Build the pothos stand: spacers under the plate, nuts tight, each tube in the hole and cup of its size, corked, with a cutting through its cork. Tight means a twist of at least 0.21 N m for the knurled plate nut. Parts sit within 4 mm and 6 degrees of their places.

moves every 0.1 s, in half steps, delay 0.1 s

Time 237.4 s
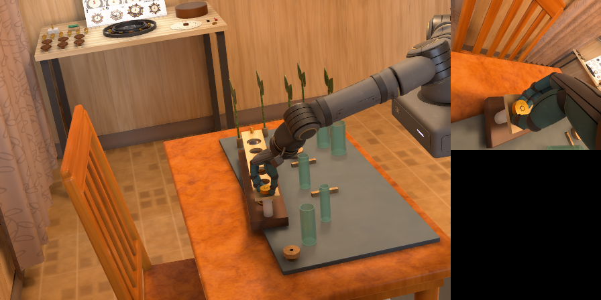C526 R503685573499600500430499571020t511522605i518554606m503554605e598621578

R500500500500524498500t505513497
hold
R500500500500506498500
hold
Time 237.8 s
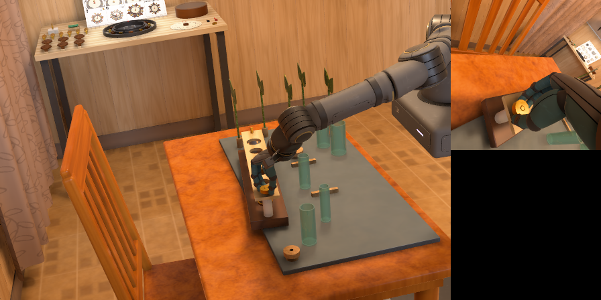C526 R503685573499600500440499580020t511522605i518555606m503554605e594624580

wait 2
Rt503507499i499494499m500498500
Rt499500500i500499500m500499500
Rt500499500i500501500m500501500
Rt500498500i500501500m500502500
Rt501498499i500502499m500502499
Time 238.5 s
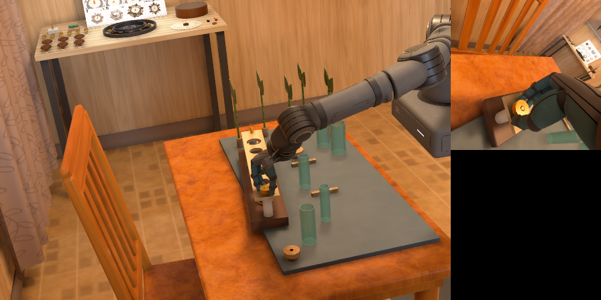C526 R503685573499600500440499580023t510520605i518557607m503556606e593624580

Rt501497500i500502499m500502499
Rt501493500i500510499m500508500
Rt501488500i500513499m501513500
Rt501491500i500510499m501510500
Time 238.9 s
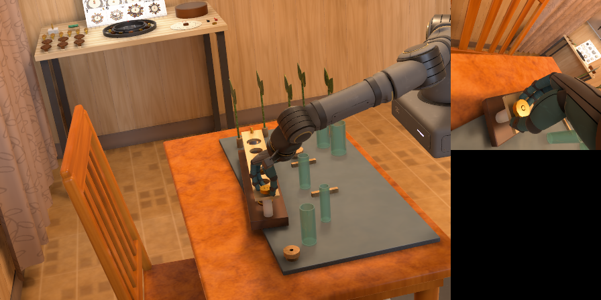C526 R503685573500600500440500580034t512516605i518563606m503562605e593624580

Rt501495500
Ri499501500
hold
R500500502500498500500
R499498504500492500500i500499500e509502494
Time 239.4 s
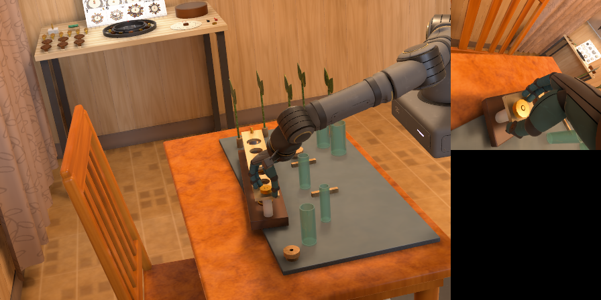C526 R503685573500600500440500580049t513508605i518570605m504570605e593624580

R499498504500480500500
R499498504500466500500
R500498502500452500500
R500498502500442500500
